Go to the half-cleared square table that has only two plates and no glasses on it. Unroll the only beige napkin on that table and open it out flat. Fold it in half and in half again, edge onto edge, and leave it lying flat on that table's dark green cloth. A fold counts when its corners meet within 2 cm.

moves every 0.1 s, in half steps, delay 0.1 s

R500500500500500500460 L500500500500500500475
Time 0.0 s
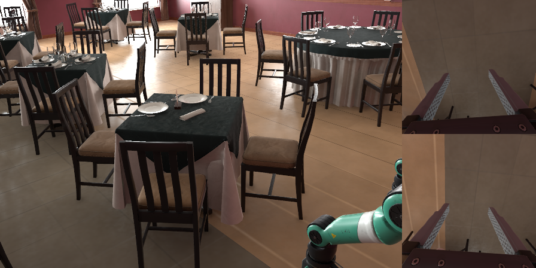C525 R655718492500600500423500437080e675613454 L569718421500600500423500437080e596614388

R490490533513502502460 L464492513505504512500
R471476585535504506460 L404480534511512530500
R454458623552504510460 L358464551517518546500
R443446634559504512500 L344454556517520552500
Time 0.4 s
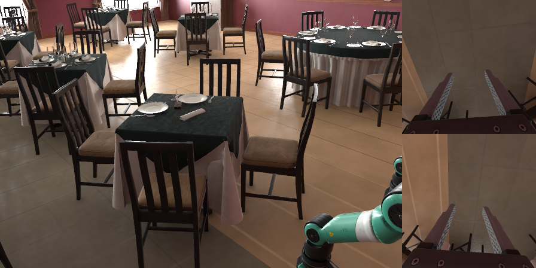C525 R653716500498599510422505438049e675613453 L561716424491600504421495439057e596614388

R437430634561500515500 L340442551515524556500
R428414636566496517500 L332426545510528563500
R433398632569490514500 L324412531500534567500
R442388621566486505500 L327404507485536570500
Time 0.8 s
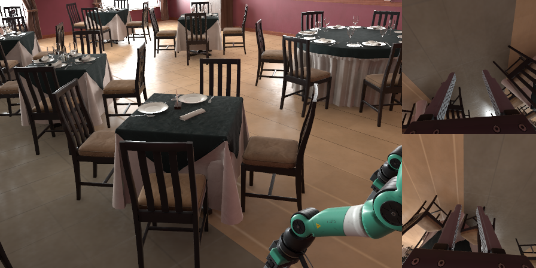C525 R643704522491589544421520442030e675614453 L533707433462591515418474450055e592613390

R450380606564484500500 L335398486469538568500
R450374595561484497500 L341392475461536567500
R447368582561484497500 L352386471454536565500
R439362570561482497500 L360380469451534562500
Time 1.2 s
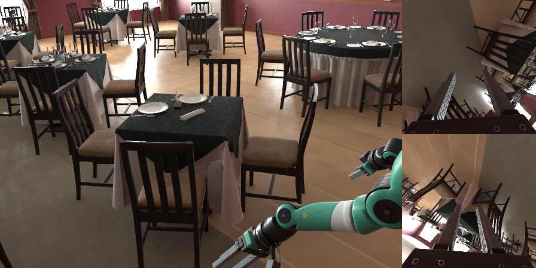C525 R634685540485569571426540446030e674614452 L506690431434573514426438474055e588612391

R434356556560480498500 L370376468447532561500
R429352544559478501500 L379370469444530560500
R423342531561476502500 L386364471438528560500
R414332518564474502500 L390356469431528561500
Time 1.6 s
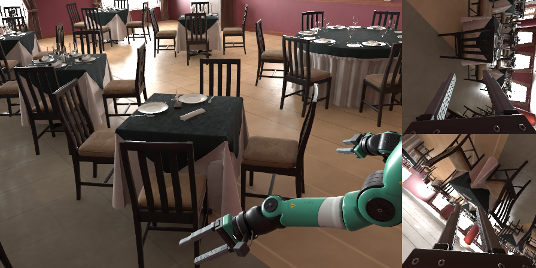C525 R623661549477542588432557454030e674614451 L485670426414551510450414509055e584611391

R411328502561472502500 L398354470427526559500
R410334486558470502500 L410360471426524555500
R414340469555470502500 L422364473422520551500
R412340455557468501500 L428366473418518549500
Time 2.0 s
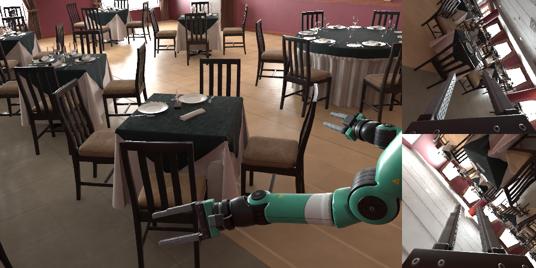C525 R608634549462511592438570466030e673614450 L468647422403524508483415550055e579609391

R411342440557468501500 L432366472411516547500
R411344427557466498500 L438372469407512545500
R414360416548464503500 L445388468411510539500
R413378406535460506500 L450410467422508529500
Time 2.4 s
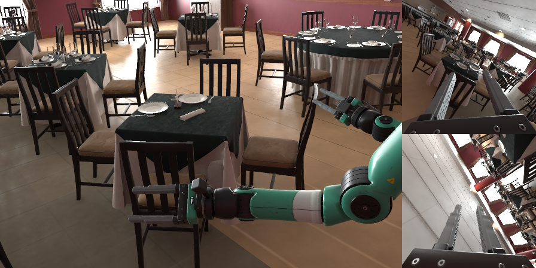C525 R594609540446484583443579478030e673614448 L457625417401502511508450586055e574607390

R410398393515452514500 L450430464435510517500
R404410374499442520500 L447444459446510508500
R404418358483432523500 L446454451452510500500
R411424346473428524500 L448460445458510495500
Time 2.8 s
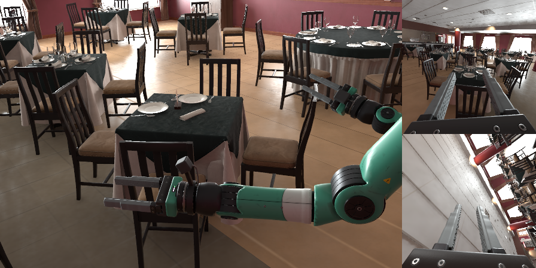C525 R579592522428473564444577469030e673614447 L448614411401497517517486598055e568605387

R420432335465426518500 L454466442461512492500
R430442324463424509500 L461476441461516486500
R441472319462424494500 L476496455461522481500
R451508319464426478500 L496522474465530472500
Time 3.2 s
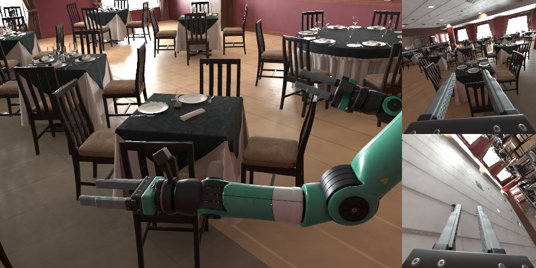C525 R566582496410475535457562434030e673614446 L440608402403507524524508597055e562601382

R468540320470428463500 L516544491468534467500
R486560322473430454500 L530552498471538461500
R509570329476434449500 L544554496473540460500
R528576333478438445500 L554552489473540460500
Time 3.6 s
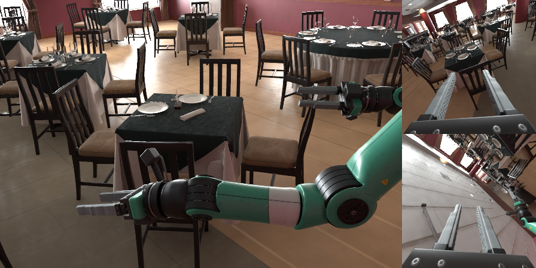C525 R561588467400497499499553415030e673614444 L443615400413530538545519587055e558599377

R553582340482442438500 L572550479473542457500
R580590343483444430500 L587550471471546456500
R602594359487448426500 L600542462473546454500
R618592379492454424500 L607536455476546455500
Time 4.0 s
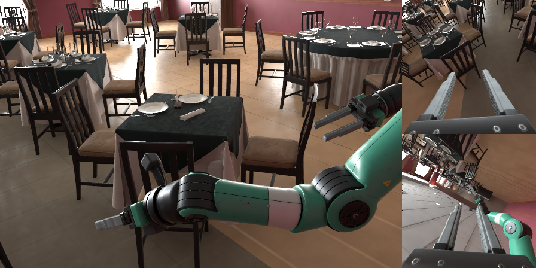C525 R569602440410528467542535416030e674614444 L454623396434556550569519570055e555596372

R636588403498462422500 L618526449479546455500
R655586421502466418500 L631518440480546451500
R636568446504474429500 L614510447484538458500
R588542470 L573504465
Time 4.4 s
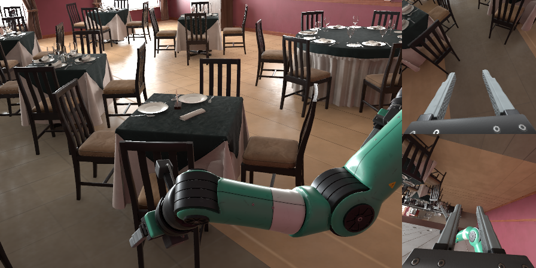C525 R591616424439561450568509428030e675615443 L474627387464575555587506548055e553594366

R540518488503492479500 L532500485497512487500
L509500498
hold
hold
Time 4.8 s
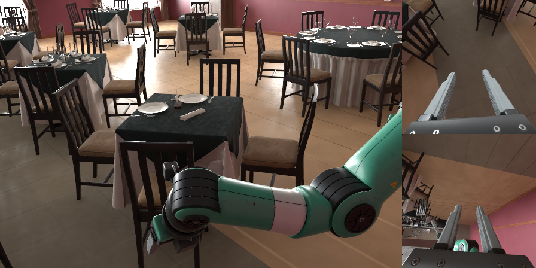C525 R599620422450569448572501431030e674615443 L480627384475579555591500542055e552592363

hold
L500500500
B501500500
B504500498
B507501497
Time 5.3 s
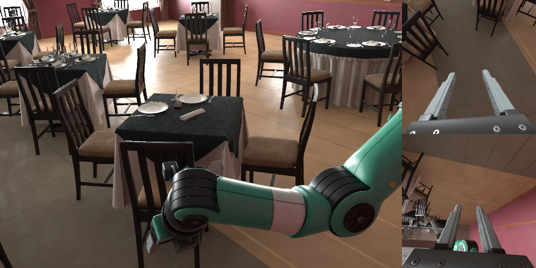C525 R599620422450570448573500431030e674614443 L480628384475580555591500541055e552592363

B511501495
B516502493
B520502491
B523502490
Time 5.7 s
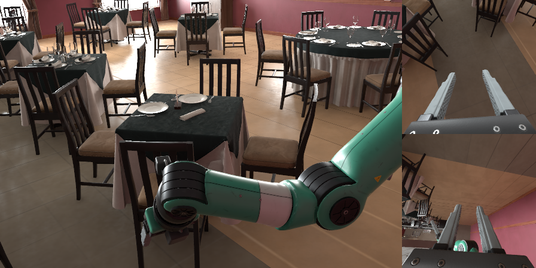C525 R596620426449570449571500430030e671614445 L476628391476580556592500540055e548592368

B527502488
B531503487
B534503485
B537503484
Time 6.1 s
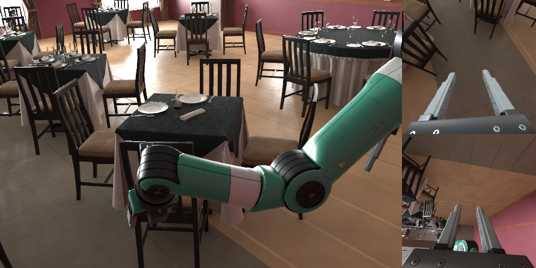C525 R588620437448570451569500427030e665614452 L467628405478580556593500537055e539592379

B541504482
B544504480
B547504479
B550504478
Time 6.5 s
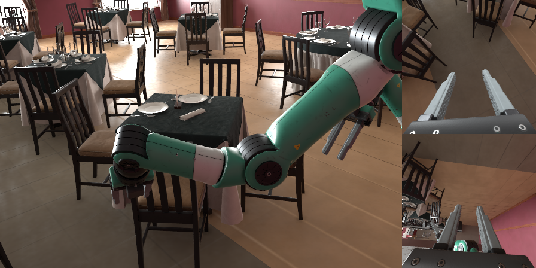C525 R577620452445569454565500424030e655614463 L455628427481580558595500531055e526592397

B554504477
B557505475
B559505474
B561505473
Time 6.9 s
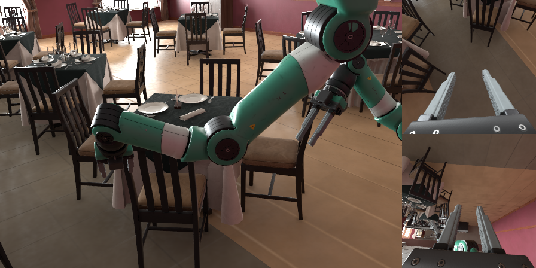C525 R565620473442570458559500419030e644614479 L441628457485580559597500525055e510592421

B564505472
B566505471
B568505470
B570505469
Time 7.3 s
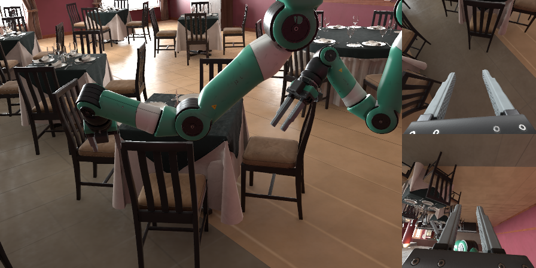C525 R552620500439569463552500415030e631614498 L428628494490580560599500517055e493592451

B572505468
B574505468
B575506467
B576506467
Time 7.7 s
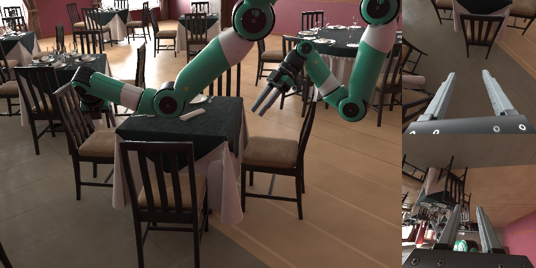C525 R541620530435570468544500410030e619614521 L416628536496580560600500507055e478592487

B576506466
B577505466
B578505466
B579506466
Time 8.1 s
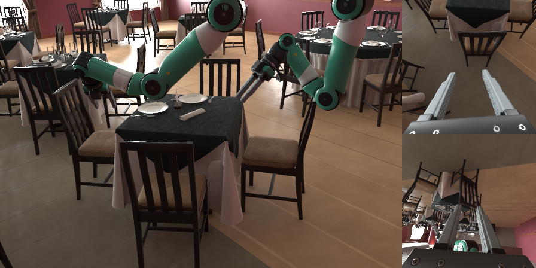C525 R531620564433569475535500406030e609614547 L408628582502580561600500498055e464592527

B579506465
B579506465
B579505465
B579505465
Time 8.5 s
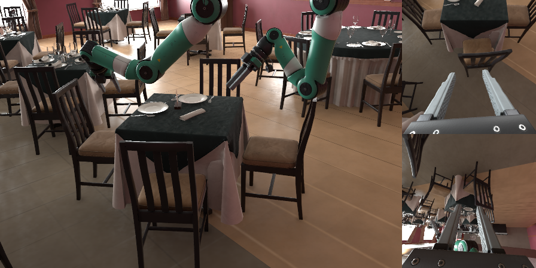C525 R525620599430570482525500403030e600614574 L404628629508580560599500487055e455592569

B578505466
B577506466
B576506467
B575506467
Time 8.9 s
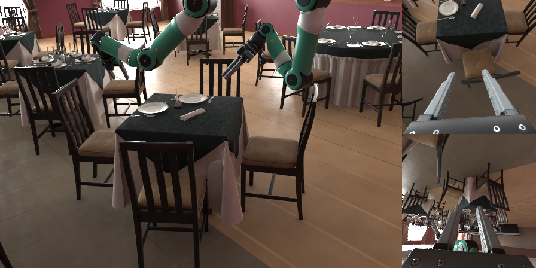C525 R523620634429569489516500401030e595614602 L405628677514580559597500477055e450592611

B574505468
B573505468
B571505469
B569505469
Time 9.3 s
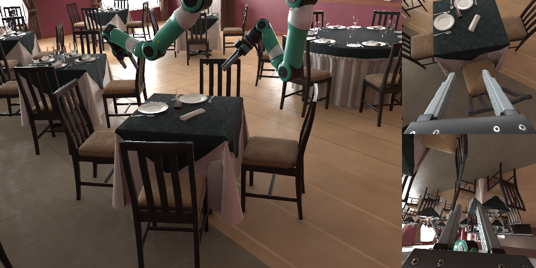C525 R524620667428570496506500400030e593614629 L411628721519580557595500468055e449592652

B566505471
B564505472
B562505473
B560505473
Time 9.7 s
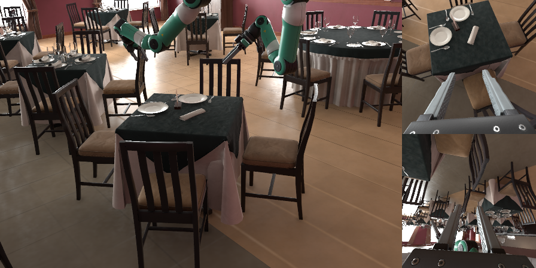C525 R527620697428569502498500400030e593614653 L419628760524580556592500461055e452592689

B557505475
B554505476
B552504477
B549504479
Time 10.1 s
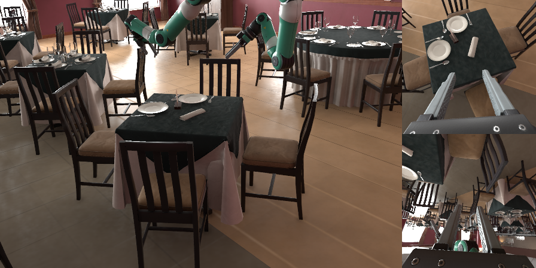C525 R532620722428569507490500400030e594614674 L429628793528580554589500454055e456592720

B545504480
B541504482
B538503483
B535503485
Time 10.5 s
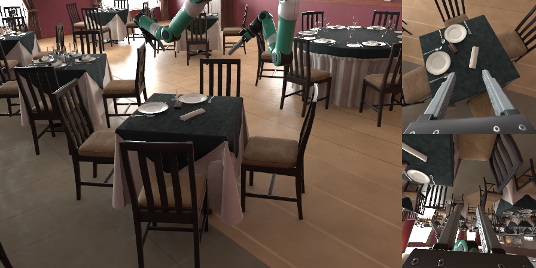C525 R537620741429569511485500401030e597614690 L439628818531580552586500449055e462592745

B532503486
B528503488
B524502489
B520502491
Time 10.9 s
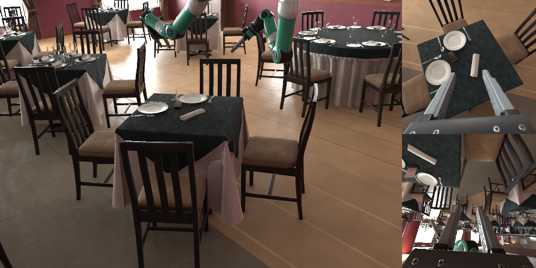C525 R542620755429570514481500402030e599614702 L446628835533580551584500446055e466592762

B517501493
B512500494
B507498496
B503498498
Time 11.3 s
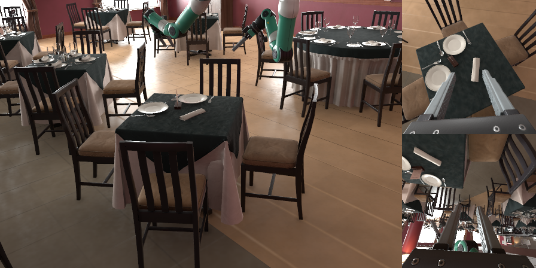C525 R544620761430570515479500402030e601614708 L450628843534580550583500444055e470592771

hold
hold
hold
hold
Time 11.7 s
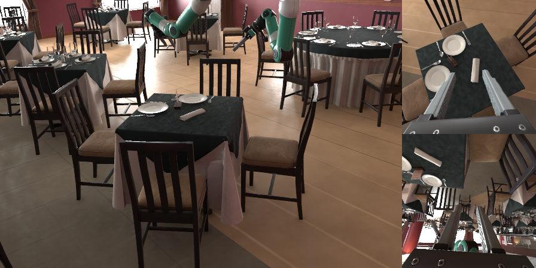C525 R545620761430570515479500402030e602614708 L451628843534580550583500444055e470592771

hold
R500502500 L500502500
R500508500e500508500 L500508500e500508500
R500516500e500518500 L500516500e500518500
R500526500e500528500 L500526500e500528500
R500534500e499534501 L500534500e500534500
R500542500e500542500 L500542500e500542500
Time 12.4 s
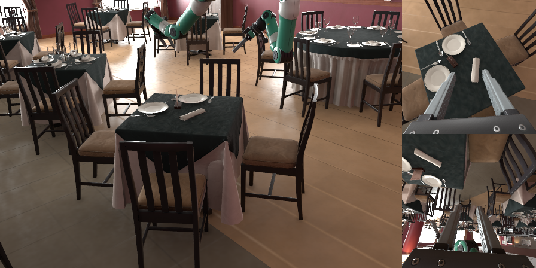C525 R545622761430570515479500402030e602617708 L451630843534580550583500444055e470594771

R500550500e500548500 L500550500e500548500
R500556500e500552497 L500556500e500554500
R500564500e502554493 L500564500e501556499
R500562500e502554493 L500562500e501556499
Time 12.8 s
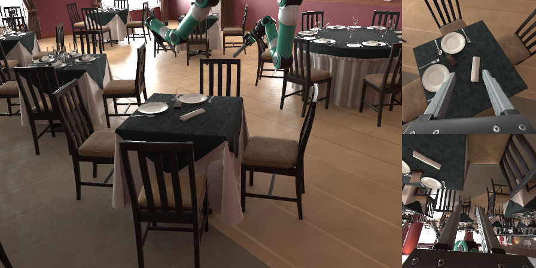C525 R545630761430570515479500402030e602624708 L451638843534580550583500444055e470601771

R500560500e502554496 L500560500e501554499
R500554500e501554499 L500554500e500554500
R500552500e500554500 L500552500e500554500
R500552500e500554500 L500552500e500554500
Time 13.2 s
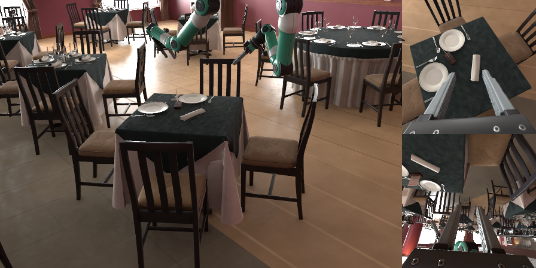C525 R545640761430570515479500402030e602633707 L451648843534580550583500444055e471611771

R500554500e500554500 L500554500e500554500
R500556500e500554500 L500556500e500554500
R500554500e500554500 L500554500e500554500
R500554500e500554500 L500554500e500554500
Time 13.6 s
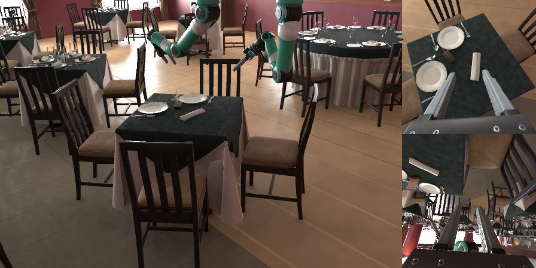C525 R545649761430570515479500402030e602642707 L451657843534580550583500444055e471620771

R500552500e500554500 L500552500e500554500
R500552500e499554501 L500552500e500554500
R500554500e500554500 L500554500e500554500
R500554500e500554500 L500554500e500554500
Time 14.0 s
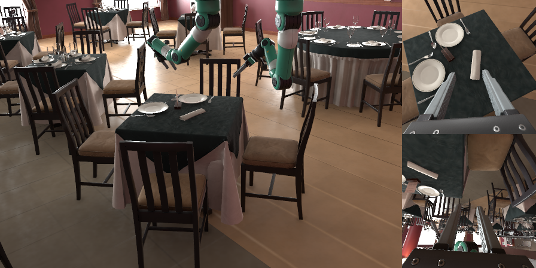C525 R545658761430570515479500402030e602651707 L451666843534580550583500444055e471629771

R500554500e500554500 L500554500e500554500
R500552500e500554500 L500554500e500554500
R500552500e499554501 L500552500e500554500
R500556500e500554500 L500556500e500554500
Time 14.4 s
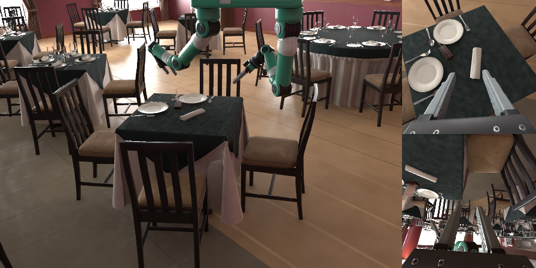C525 R545667761430570515479500402030e602660707 L451675843534580550583500444055e471637771

R500556500e500554500 L500554500e500554500
R500554500e500554500 L500554500e500554500
R500552500e499554501 L500552500e500554500
R500554500e500554500 L500554500e500554500
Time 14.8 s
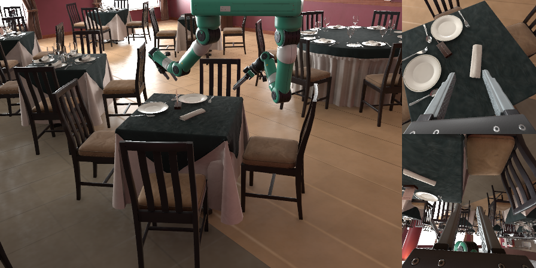C525 R545676761430570515479500402030e602669707 L451684843534580550583500444055e471646771

R500554500e500554500 L500554500e500554500
R500556500e500554500 L500556500e500554500
R500552500e499554501 L500554500e500554500
R500554500e500554500 L500554500e500554500
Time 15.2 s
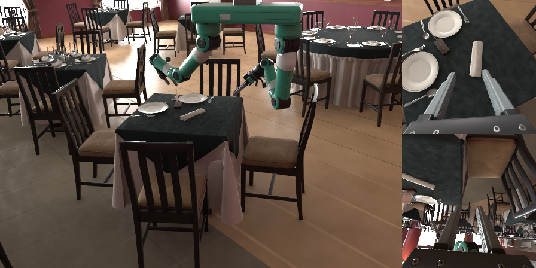C525 R545685761430570515479500402030e602678707 L451693843534580550583500444055e471655771

R500554500e500554500 L500554500e500554500
R500554500e500554500 L500554500e500554500
R500554500e500554500 L500554500e500554500
R500552500e499554501 L500552500e500554500
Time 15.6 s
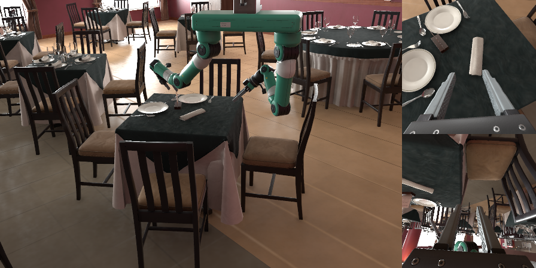C525 R545694761430570515479500402030e602687707 L451702843534580550583500444055e471664771

R500552500e499554501 L500552500e500554500
R500552500e500554500 L500552500e500554500
R500552500e500554500 L500552500e500554500
R500554500e500554500 L500554500e500554500
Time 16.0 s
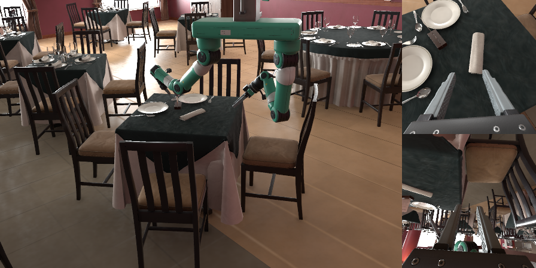C525 R545703761430570515479500402030e602696707 L451711843534580550583500444055e471673771

R500556500e500554500 L500554500e500554500
R500554500e500554500 L500554500e500554500
R500552500e500554503 L500550500e500554500
R500544500e498554507 L500544500e499552501
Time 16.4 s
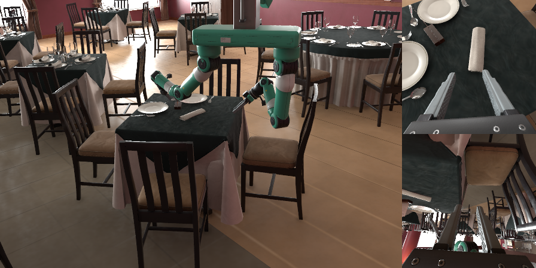C525 R545712761430570515479500402030e602705707 L451720843534580550583500444055e471682771

R500536500e498548510 L500536500e499546501
R500528500e498536507 L500528500e499534501
R500520500e500522503 L500520500e500522500
Re500512500 L500512500
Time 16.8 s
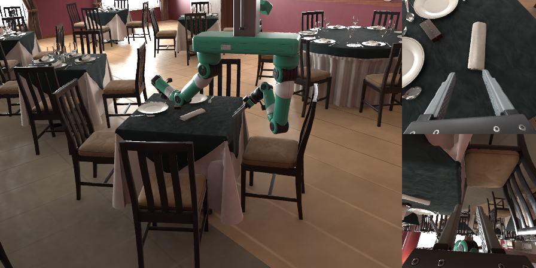C525 R545718761430569515479500402030e602713708 L451726843534580550583500444055e470690771

hold
hold
hold
R500502500 L500502500
R500510500e500508500 L500510500e500510500
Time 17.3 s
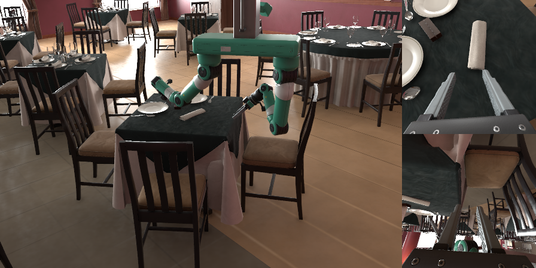C525 R545719761430569515479500402030e602714709 L451727843534580550583500444055e470692771

R500524500e500524500 L500524500e500524500
R500538500e500538500 L500538500e500538500
R500542500e500542500 L500542500e500542500
R500530500e500532500 L500530500e500532500
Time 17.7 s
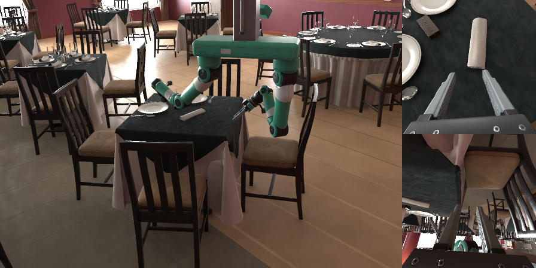C525 R545724761430570515479500402030e602717708 L451732843534580550583500444055e470695771

R500516500 L500516500
hold
hold
L505502503
L531504529500496500500
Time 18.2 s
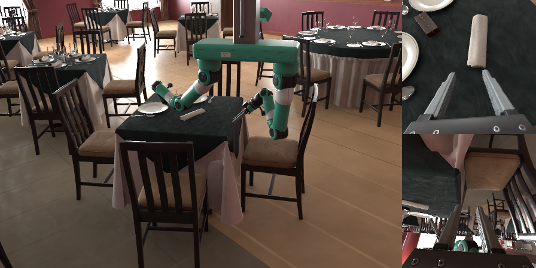C525 R545726761430569515479500402030e602721709 L451734843534580550583500444055e470699771

L562506557500492500500
L585514580500492500500
L591520590500492500500
L584532594500494500500
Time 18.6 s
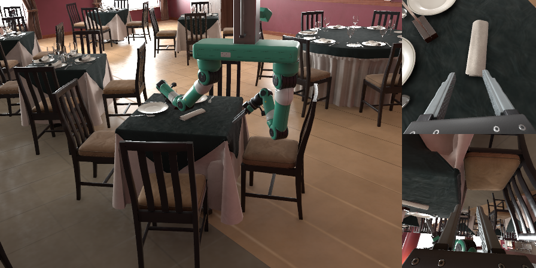C525 R545727761430570515479500402030e602721708 L459735851533580551584500446055e475700774

L575542597
L560550589
L545556578
L525560555503500500500
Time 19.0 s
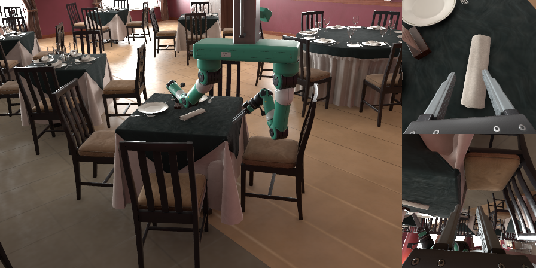C525 R545727761430570516479500402030e602721708 L472742866532580551586499448055e481696782

L511562536504502499500
L503556519510502496500
L498546507513500494500
L497530500
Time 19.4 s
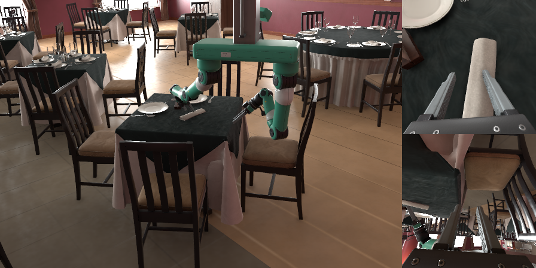C525 R545726761430570516479500402030e602721708 L476751874533578552585499447055e481689789

hold
hold
hold
hold
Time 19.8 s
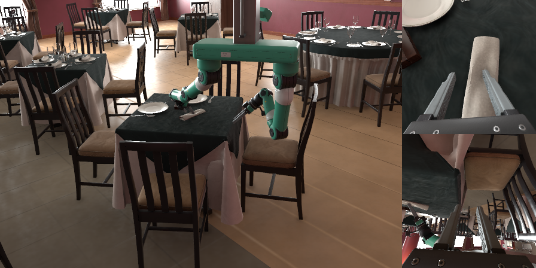C525 R545727761430570515479500402030e602721708 L475755874535575556585499448055e480689789

hold
L504504496500500500489
L512504492500500500478
L515504490
L515504490501500501475
